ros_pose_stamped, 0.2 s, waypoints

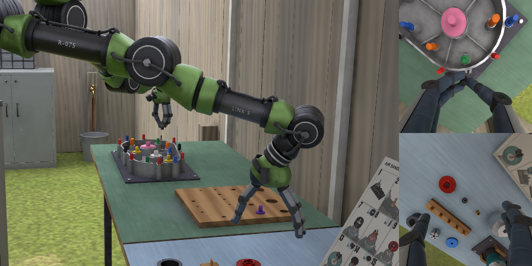R 706 -236 134, 0 -1 -100, 94 -34 0, 126, tips 0 -75 146, 12 74 147, -12 74 147. L 280 869 132, 4 -7 -100, -78 62 -8, 1, tips 0 9 145, 12 -9 147, -12 -9 146. Base. Camera 668 -1392 567, -10 97 -20, 99 11 3
right_pose: {position: {x: 0.7064, y: -0.2359, z: 0.1339}, orientation: {x: 0.818, y: 0.575, z: -0.003, w: 0.002}}
right_gripper: {position: 0.1261}
right_thumb: {thumb_x: 0.0000, thumb_y: -0.0749, thumb_z: 0.1456}
right_index: {index_x: 0.0115, index_y: 0.0736, index_z: 0.1467}
right_middle: {middle_x: -0.0115, middle_y: 0.0736, middle_z: 0.1467}
left_pose: {position: {x: 0.2796, y: 0.8691, z: 0.1320}, orientation: {x: -0.436, y: 0.899, z: -0.039, w: 0.006}}
left_gripper: {position: 0.0012}
left_thumb: {thumb_x: 0.0000, thumb_y: 0.0094, thumb_z: 0.1455}
left_index: {index_x: 0.0115, index_y: -0.0092, index_z: 0.1470}
left_middle: {middle_x: -0.0115, middle_y: -0.0086, middle_z: 0.1464}
base: {forward: 0.0000, left: 0.0000, turn_left: 0.000}

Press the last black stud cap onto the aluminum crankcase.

right_pose: {position: {x: 0.7065, y: -0.2358, z: 0.1339}, orientation: {x: 0.818, y: 0.575, z: -0.003, w: 0.002}}
left_pose: {position: {x: 0.2746, y: 0.8773, z: 0.1235}, orientation: {x: -0.447, y: 0.894, z: -0.035, w: 0.008}}
left_gripper: {position: 0.0000}
left_thumb: {thumb_x: 0.0000, thumb_y: 0.0052, thumb_z: 0.1439}
left_index: {index_x: 0.0115, index_y: -0.0060, index_z: 0.1463}
left_middle: {middle_x: -0.0115, middle_y: -0.0054, middle_z: 0.1451}
